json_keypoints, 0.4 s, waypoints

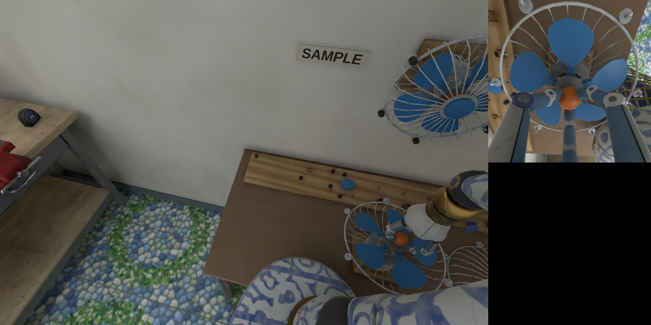R 330 -206 935, 0 0 -100, -89 45 0, 26, tips 0 -21 146, 18 10 146, -18 10 146. Base. Camera 14 168 1547, 61 14 -78, 23 -97 0
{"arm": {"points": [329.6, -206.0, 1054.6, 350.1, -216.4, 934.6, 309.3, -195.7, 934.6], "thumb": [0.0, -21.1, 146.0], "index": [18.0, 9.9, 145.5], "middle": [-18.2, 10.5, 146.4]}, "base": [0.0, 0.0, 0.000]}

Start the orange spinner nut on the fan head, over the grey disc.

{"arm": {"points": [330.4, -204.9, 1042.6, 344.2, -212.1, 922.6, 316.7, -197.8, 922.6], "thumb": [0.0, -1.2, 135.9], "index": [-6.9, -1.6, 131.1], "middle": [7.1, -6.3, 129.4]}, "base": [0.0, 0.1, 0.000]}
